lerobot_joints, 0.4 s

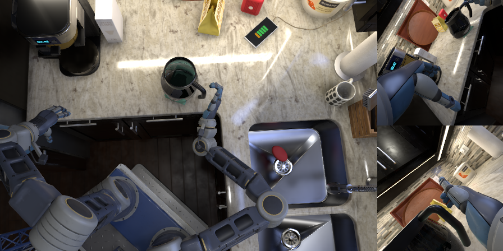R joints 29 94 68 118 137 65 -145, 707 160 1041, 26 92 30, 95 -31 11, 0, tips 54 80 67, 19 67 88, 4 70 93, -11 65 89. L joints 79 -11 -16 133 40 59 -103, 272 407 1138, 0 0 -100, -97 -24 0, 81, tips 12 11 103, 18 -89 104, 3 -89 105, -11 -91 102. Torso joints 562. Camera 414 -28 2110, 14 13 -98, 67 -75 0
{"right_j1.pos": 29.2, "right_j2.pos": 93.7, "right_j3.pos": 68.4, "right_j4.pos": 117.8, "right_j5.pos": 136.6, "right_j6.pos": 65.3, "right_j7.pos": -145.4, "right_grip.pos": 0, "right_thumb_x.pos": 54.2, "right_thumb_y.pos": 80.0, "right_thumb_z.pos": 66.6, "right_index_x.pos": 19.5, "right_index_y.pos": 67.5, "right_index_z.pos": 88.0, "right_middle_x.pos": 4.0, "right_middle_y.pos": 70.4, "right_middle_z.pos": 93.2, "right_ring_x.pos": -11.0, "right_ring_y.pos": 65.3, "right_ring_z.pos": 89.1, "left_j1.pos": 78.9, "left_j2.pos": -11.3, "left_j3.pos": -16.4, "left_j4.pos": 132.6, "left_j5.pos": 40.1, "left_j6.pos": 58.6, "left_j7.pos": -102.7, "left_grip.pos": 100, "left_thumb_x.pos": 12.4, "left_thumb_y.pos": 10.9, "left_thumb_z.pos": 103.1, "left_index_x.pos": 17.7, "left_index_y.pos": -89.4, "left_index_z.pos": 104.1, "left_middle_x.pos": 2.9, "left_middle_y.pos": -89.1, "left_middle_z.pos": 105.3, "left_ring_x.pos": -10.9, "left_ring_y.pos": -90.5, "left_ring_z.pos": 102.3, "t1.pos": 562.3}

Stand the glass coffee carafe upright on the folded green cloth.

{"right_j1.pos": 39.6, "right_j2.pos": 84.5, "right_j3.pos": 68.8, "right_j4.pos": 126.1, "right_j5.pos": 143.1, "right_j6.pos": 59.4, "right_j7.pos": -146.2, "right_grip.pos": 0, "right_thumb_x.pos": 53.7, "right_thumb_y.pos": 80.5, "right_thumb_z.pos": 66.5, "right_index_x.pos": 19.7, "right_index_y.pos": 67.9, "right_index_z.pos": 88.2, "right_middle_x.pos": 4.0, "right_middle_y.pos": 70.9, "right_middle_z.pos": 93.6, "right_ring_x.pos": -11.0, "right_ring_y.pos": 65.5, "right_ring_z.pos": 89.2, "left_j1.pos": 78.9, "left_j2.pos": -11.3, "left_j3.pos": -16.4, "left_j4.pos": 132.7, "left_j5.pos": 40.1, "left_j6.pos": 58.6, "left_j7.pos": -102.7, "left_grip.pos": 99, "left_thumb_x.pos": 12.5, "left_thumb_y.pos": 10.9, "left_thumb_z.pos": 103.2, "left_index_x.pos": 17.6, "left_index_y.pos": -89.6, "left_index_z.pos": 104.0, "left_middle_x.pos": 3.0, "left_middle_y.pos": -89.3, "left_middle_z.pos": 105.3, "left_ring_x.pos": -10.8, "left_ring_y.pos": -90.5, "left_ring_z.pos": 102.4, "t1.pos": 562.5}
